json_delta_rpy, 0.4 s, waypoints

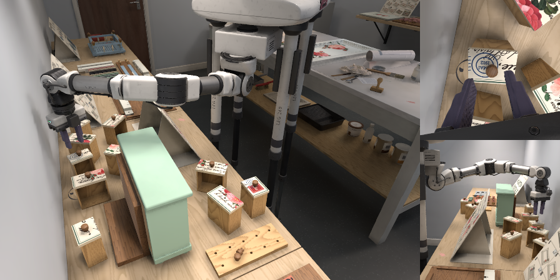R 702 -405 163, 0 -1 -100, -100 9 0, 36. Base. Camera 1205 406 718, -73 -40 -55, -48 88 0

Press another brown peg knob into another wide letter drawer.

{"arm": {"position": {"x": 1.3, "y": 18.7, "z": 89.7}, "rotation": {"roll": 0.4, "pitch": 0.1, "yaw": -0.3}}, "base": {"forward": -0.2, "left": 0.2, "turn_left": 0.0}}
